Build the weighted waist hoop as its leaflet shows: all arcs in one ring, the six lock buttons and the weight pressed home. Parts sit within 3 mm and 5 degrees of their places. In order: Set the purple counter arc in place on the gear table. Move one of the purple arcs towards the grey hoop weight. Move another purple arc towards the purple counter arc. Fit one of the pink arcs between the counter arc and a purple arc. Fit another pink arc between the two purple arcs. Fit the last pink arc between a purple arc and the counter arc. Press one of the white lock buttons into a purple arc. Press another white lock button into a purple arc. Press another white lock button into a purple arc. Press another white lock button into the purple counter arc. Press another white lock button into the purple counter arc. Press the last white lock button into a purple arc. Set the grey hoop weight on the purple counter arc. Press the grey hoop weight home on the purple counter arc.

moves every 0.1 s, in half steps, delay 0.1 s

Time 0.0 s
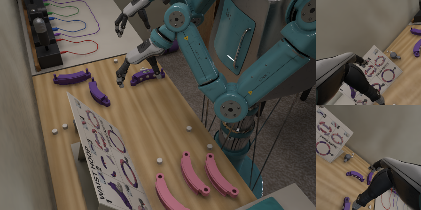C545 R477644498501600500403501474096t515488623i521606624m504606625e536647540 L485638419500600500597500526096t515512623i521394624m504394625e551642397

hold
B500499503
B499495512
B497489523
B496484535
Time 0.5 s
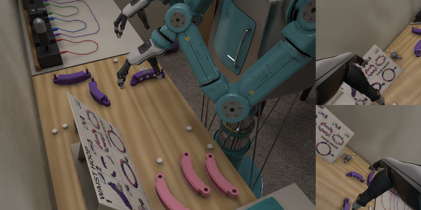C545 R476644497501600500404501472096t515488623i521606624m504606625e535647540 L486638418500600501596500528096t515512623i521394624m504394625e552642398

B495480545
B494476554
B494472562
B494469568
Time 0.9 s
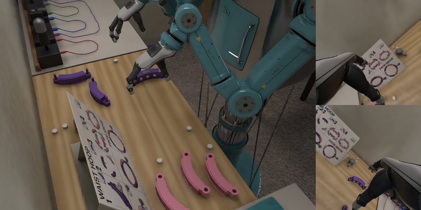C545 R472644490501600501409501458096t515488623i521606624m504606625e525647541 L494638414500600501591500542096t515512623i521394624m504394625e561642402

B493467573
B493466576
B493466577
B493466576
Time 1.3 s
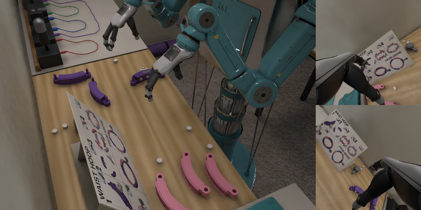C545 R467644478501600501421501439096t515488623i521606624m504606625e508647540 L506638409500600501579500561096t515512623i521394624m504394625e574642412

B493467574
B493469570
B494472564
B495475556
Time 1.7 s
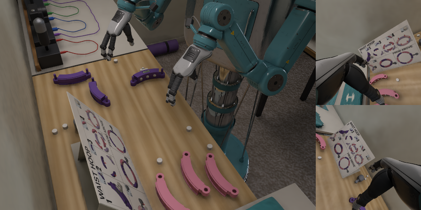C545 R466644466501600501437501423096t515488623i521606624m504606625e491647534 L518638406500600501563500577096t515512623i521394624m504394625e584642425

B495479547
B496483537
B497488527
B498494515
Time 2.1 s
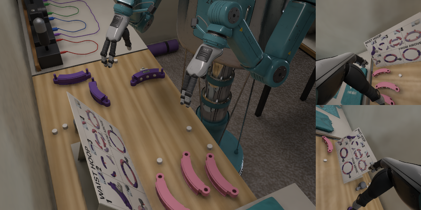C545 R466644458501600501448501415096t515488623i521606624m504606625e481647529 L526638406500600500552500585096t515512623i521394624m504394625e589642435

hold
hold
hold
hold
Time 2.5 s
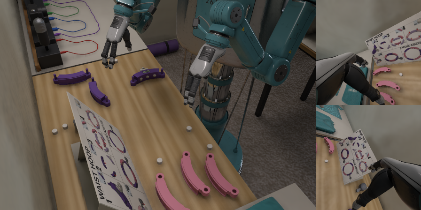C545 R466644457501600501449501414096t515488623i521606624m504606625e479647528 L527638406500600500551500586096t515512623i521394624m504394625e590642436

hold
R500508500e498506501 L500508500e496510506
R500522500e494520502 L500522500e492526513
R500540500e492534503 L500540500e489544516
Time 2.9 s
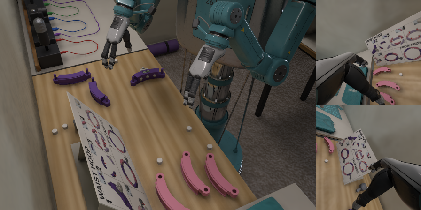C545 R466645457501600501449501414096t515488623i521606624m504606625e479648528 L527639406500600500551500586096t515512623i521394624m504394625e590642437

R499550498e494544506 L499552498e491554518
R499554498e494546508 L499556498e490556520
R500550500e496544506 L500550500e488554521
R501546502e494542502 L501544502e485550520
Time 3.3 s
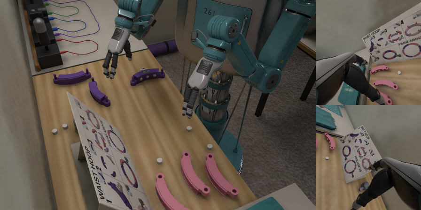C545 R466656457501600501449501414096t515488623i521606624m504606625e478656530 L527650406500600501551499586096t515512623i521394624m504394625e588653441

R500542500e492542501 L500540500e483548518
R500534500e487540494 L500534500e479544513
R500518500e486528490 L500520500e478532509
L500504500e485512507
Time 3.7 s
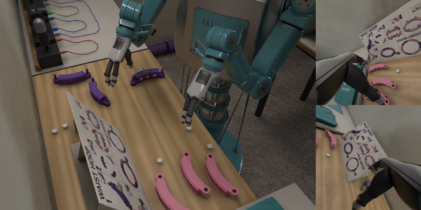C545 R466664457501600501449501414096t515488623i521606624m504606625e477665530 L527658406500600501551500586096t515512623i521394624m504394625e585663445

L501498502
R501500502
hold
hold
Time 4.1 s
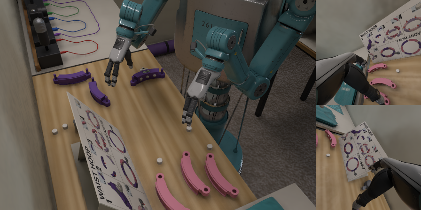C545 R466664457501600501449501414096t515488623i521606624m504606625e475666529 L527658406500600500551500586096t515512623i521394624m504394625e583665446

R497512511500492500500t500503501i500497501m500497500
R495524523500484500500t500508501i500492501m500491500
R491536537500474500500t500512501i500489501m500488500
R489546544500468500500t500511500i500488500m500488500
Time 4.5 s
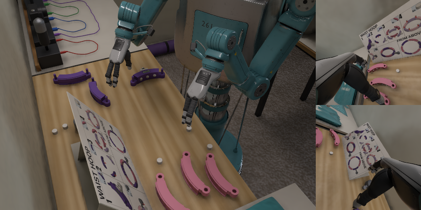C545 R466667460501600501456501410092t515493624i521600626m504601625e476667534 L527658406500600500551500586096t515512623i521394624m504394625e583665446

R489550550500466500500t500511500i500489500m500488500
R492550551500466500500t500504500i500498500m500498500
R495548554500464500500t501518500i500489500m500493500
R498546558500464500500t500504500i500497500m500496500
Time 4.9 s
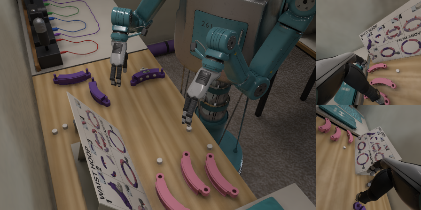C545 R464678470500600501480501402070t515504624i521590626m504590625e479664554 L527658406500600500551500586096t515512623i521394624m504394625e583665446

R504544562500466500500t500511500i500493500
R511540564500466500500t499496500i500501500e529470568
R516538566500464500500i500501500e531468563
R519538570500464500500t500495500
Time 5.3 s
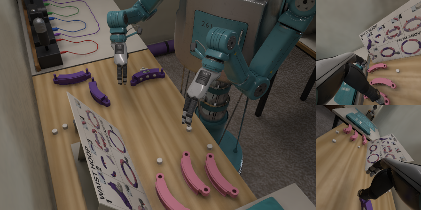C545 R465686483500600501506501400057t515512625i521584626m504586625e484657570 L527658406500600501551500586096t515512623i521394624m504394625e583665446

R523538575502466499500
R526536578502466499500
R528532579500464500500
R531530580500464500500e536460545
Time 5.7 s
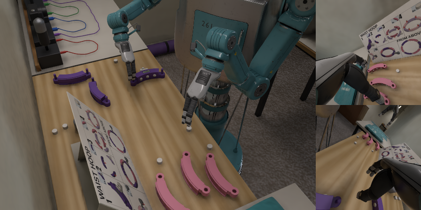C545 R470694499500600501531501405061t515509625i521585626m504586625e491648583 L527658406500600500551500586096t515512623i521394624m504394625e583665446

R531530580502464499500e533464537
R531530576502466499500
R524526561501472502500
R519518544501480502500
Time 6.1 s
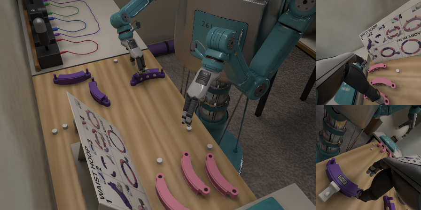C545 R477700516500600501553501415061t515509625i521585626m504586625e498640592 L527658406500600500551500586096t515512623i521394624m504394625e583665446

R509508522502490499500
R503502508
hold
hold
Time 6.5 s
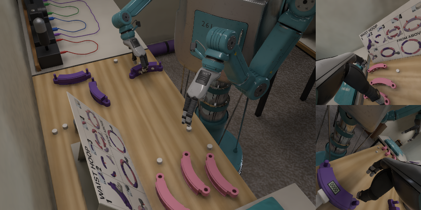C545 R478702520499600501559501419061t515509625i521585626m504586625e500637594 L527658406500600500551500586096t515512623i521394624m504394625e583665446

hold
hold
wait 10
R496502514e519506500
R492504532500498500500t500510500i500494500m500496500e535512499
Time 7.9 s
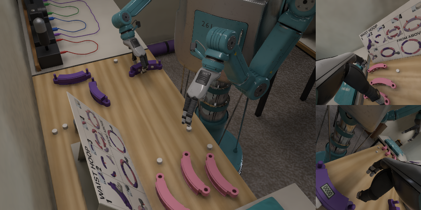C545 R478702520499600501559501419061t515509625i521585626m504586625e500637594 L527658406500600500551500586096t515512623i521394624m504394625e583665446

R489506550t500502500i500498500m500498500e550514498
R487510561500498500500t500507500i500496500m500497500e553516495
R487518563500498500500t500499500i500500499m500498500e547518491
R490530554e529512493
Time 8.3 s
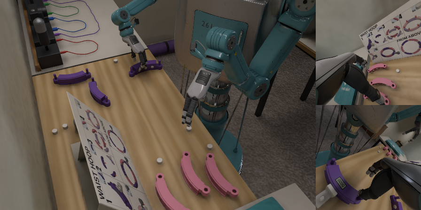C545 R476703529499600501560501420054t515513625i521582626m504583625e509640593 L527658406500600500551500586096t515512623i521394624m504394625e583665446

R494548534
R498562513i500500501
R499554503i500500501
R500536500
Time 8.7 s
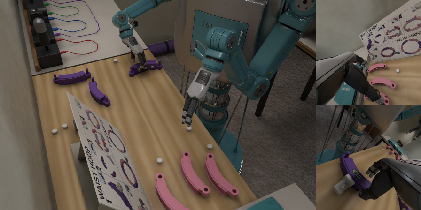C545 R475712537500600501560501420053t515513625i521581625m504581625e513643591 L527658406500600500551500586096t515512623i521394624m504394625e583665446

R500516500
R500504500
R500500500
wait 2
Rt500504500i500495500m500495500
hold
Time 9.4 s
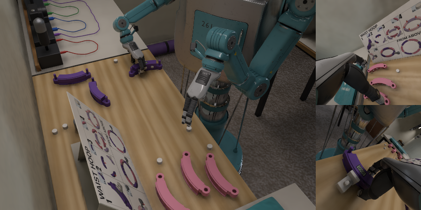C545 R475717537499600501560501420053t515513625i521581626m504581625e513645590 L527658406500600500551500586096t515512623i521394624m504394625e583665446

Rt500504500i500495500m500495500
Rt500504500i500494500m500495500
Rt500505500i500494500m500495500
Ri500494500m500495500
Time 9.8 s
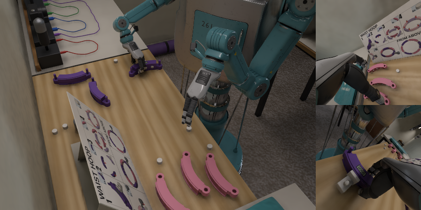C545 R475717537499600501560501420043t515517625i521575626m504576625e513645590 L527658406500600500551500586096t515512623i521394624m504394625e583665446

Rt500505500i500494500m500495500
Rt500505500i500493500m500495500
Rt500506500i500493500m500495500
Rt500506500m500495500
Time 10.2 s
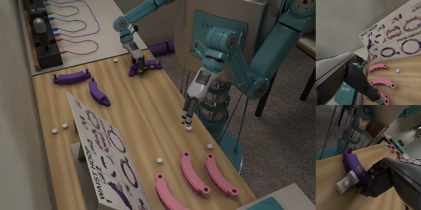C545 R475717537499600501560501420031t515522625i521568626m504569626e513645590 L527658406500600500551500586096t515512623i521394624m504394625e583665446

Rt500506498i500495498m500498499
Rt501517495i499488496m500495498
Rt502527491i499482493m500492496
Rt503530490i499480493m500491496
Rm500490496
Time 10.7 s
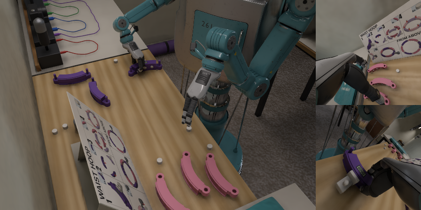C545 R475717537499600501560501420025t515525624i521565625m504567625e513645590 L527658406500600500551500586096t515512623i521394624m504394625e583665446

Rm501491497
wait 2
R500488500
R497478497
R489476485500508500500
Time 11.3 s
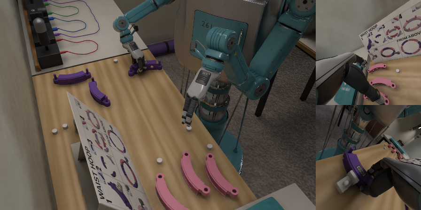C545 R475717537499600501560501420025t515525624i522565625m504567625e513645590 L527658406500600500551500586096t515512623i521394624m504394625e583665446

R479480473500518500500
R474488464500522500500
R472494461500524500500
R470500459500524500500
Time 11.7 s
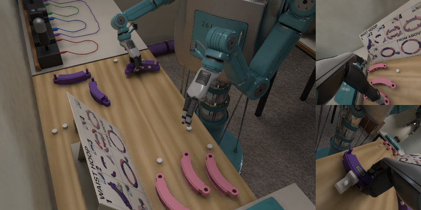C545 R471712532499600501552501414025t515525624i522565625m504567625e511646589 L527658406500600500551500586096t515512623i521394624m504394625e583665446

R471506463500522500500
R481514475500516500500
R492520488500508500500
R499518496
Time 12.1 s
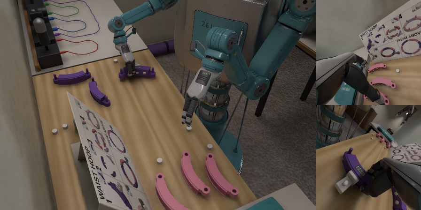C545 R465714525500600501538501408025t515525624i522565625m504567625e509650585 L527658406500600500551500586096t515512623i521394624m504394625e583665446

R499512498
hold
hold
hold
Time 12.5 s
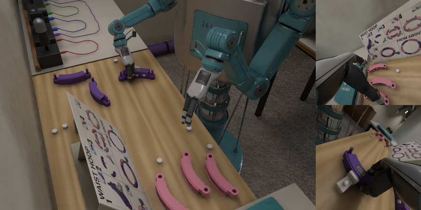C545 R465717524500600501537501407025t515525624i522565625m504567625e509652584 L527658406500600500551500586096t515512623i521394624m504394625e583665446

R501502502t502515496i499490497m500495498
Rt499500500i500499500m500499500
Rt500499500i500501500m500501500
Rt500499500i500502500m500502500
Rt500499500i500502500m500503500
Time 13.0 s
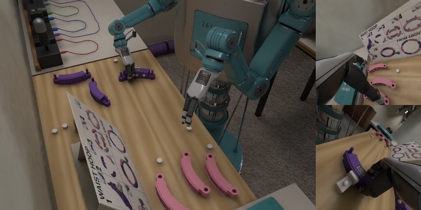C545 R465717525500600501537501407029t515523625i522566626m504568625e509652584 L527658406500600500551500586096t515512623i521394624m504394625e583665446

Rt500498500i500503500m500503500
Rt500492500i500510500m500508500
Rt500489500i500513500m500512500
Rt500491500m500509500
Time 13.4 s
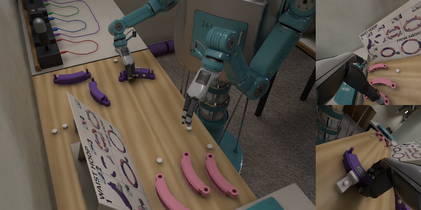C545 R465717525500600501537501407039t515519625i522573626m504574625e509652584 L527658406500600500551500586096t515512623i521394624m504394625e583665446

hold
Rt500499500i499502500
R500496500
R500478500
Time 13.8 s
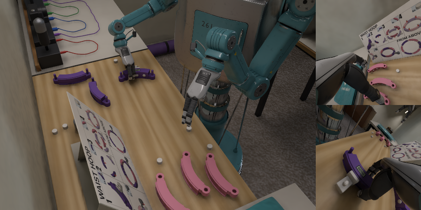C545 R465717525500600501537501407053t515512625i521581626m504581625e509652584 L527658406500600500551500586096t515512623i521394624m504394625e583665446

R500456500500502500500
R497432499e502484514
R495422497500506500500
R485442486500518500500
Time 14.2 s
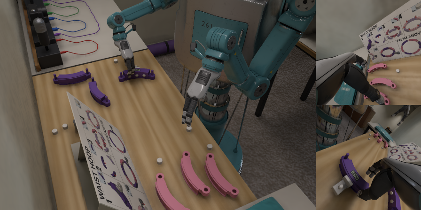C545 R465706524499600501536501407053t515512625i521581626m504581625e509649586 L527658406500600500551500586096t515512623i521394624m504394625e583665446

R473470475500528500500
R467490469500534500500
R468496468500536500500
R471500470500536500500
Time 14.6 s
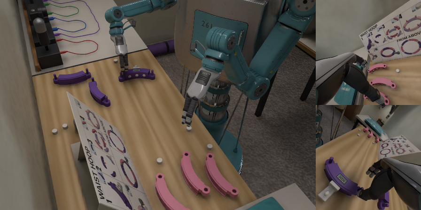C545 R459700520500600502516502401053t515512625i521581626m504581625e509650586 L527658406500600500551500586096t515512623i521394624m504394625e583665446

R469500470498536501500
R468500473498534501500
R470500472500534500500
R470498472500534500500
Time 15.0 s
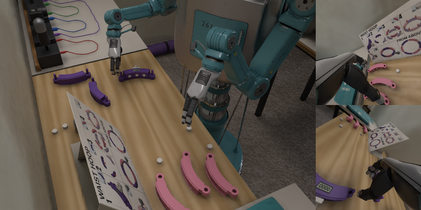C545 R453700514500600501490501400053t515512625i521581626m504581625e509655581 L527658406500600500551500586096t515512623i521394624m504394625e583665446

R472496471500536500500
R472500471501536502500
R470504472501534502500e505532456
R469508470500534500500
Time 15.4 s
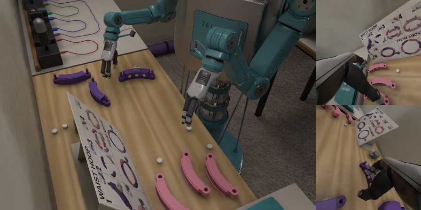C545 R447700508501600501465502406053t515512625i521581626m504581625e508660575 L527658406500600500551500586096t515512623i521394624m504394625e583665446

R469508470500536500500
R469508470501536502500
R470508472501534502500e493520465
R472508471498534501500e486512475
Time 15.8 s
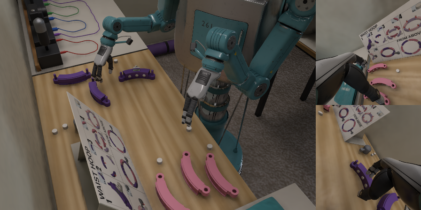C545 R440702501501600501442502418053t515512625i521581626m504581625e509667564 L527658406500600500551500586096t515512623i521394624m504394625e583665446

R472508471498534501500e482510477
R471506470500534500500e481512468
R469506470501534502500e485514461
R475506477501528502500e484510470
